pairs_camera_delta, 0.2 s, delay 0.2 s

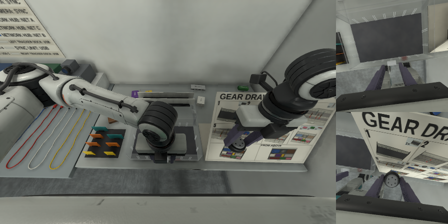R 234 102 379, 0 61 79, 100 0 0, 56. L -17 177 420, 0 62 79, 100 1 -1, 50. Base. Head 0 52. Camera 518, 0 -62 -79

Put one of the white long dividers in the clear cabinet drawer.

R: position x=+0 y=+0 z=+0 rotation rx=+0.0 ry=+0.0 rz=+0.1 grip=-7 | L: position x=-2 y=-49 z=-24 rotation rx=+0.0 ry=+6.3 rz=+8.7 | base forward=+0 left=+0 turn_left=+0.0 | head pan=+0.1 tilt=+0.0
